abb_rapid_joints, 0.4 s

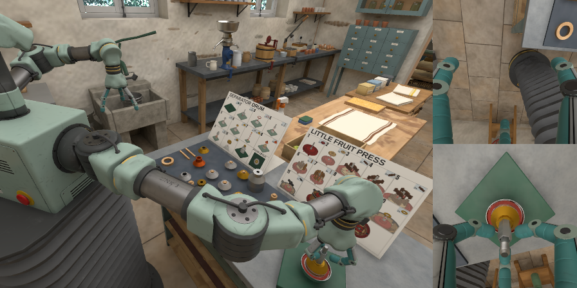R joints 95 109 -95 60 -125 107 -89, 120 -804 971, 1 0 -100, -99 -12 -1, 31, tips 0 -24 132, 21 12 132, -20 12 132. L joints 107 25 -90 93 -114 118 -60, 496 90 1125, 0 0 -100, 0 -100 0, 142, tips 0 82 147, 71 -41 147, -71 -41 147. Torso joints 402. Base. Camera -293 -593 1550, 81 22 -55, 28 -96 4
T_ROB_R: MoveAbsJ [95.3,108.6,-95.2,60.1,-125.0,107.0,-89.2], vmax, fine, tool0;
T_ROB_R: g_MoveTo 31.5;
T_ROB_R: Set_thumb [0.0,-24.1,132.1];
T_ROB_R: Set_index [20.5,12.2,131.8];
T_ROB_R: Set_middle [-20.0,11.8,132.0];
T_ROB_L: MoveAbsJ [106.8,24.6,-90.0,93.5,-114.2,118.1,-60.1], vmax, fine, tool0;
T_ROB_L: g_MoveTo 142.1;
T_ROB_L: Set_thumb [0.0,82.0,146.6];
T_ROB_L: Set_index [71.1,-41.0,146.5];
T_ROB_L: Set_middle [-71.1,-41.0,146.5];
Set_torso [401.8];
Set_base [0.0,0.0,0.0];

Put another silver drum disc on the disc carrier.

T_ROB_R: MoveAbsJ [90.1,110.1,-81.9,77.4,-132.5,120.1,-81.3], vmax, fine, tool0;
T_ROB_R: g_MoveTo 33.2;
T_ROB_R: Set_thumb [0.0,-23.7,132.1];
T_ROB_R: Set_index [21.5,12.2,132.8];
T_ROB_R: Set_middle [-21.2,12.1,132.0];
T_ROB_L: MoveAbsJ [106.9,24.6,-90.0,93.4,-114.1,118.2,-60.2], vmax, fine, tool0;
Set_base [-0.1,-0.1,0.0];
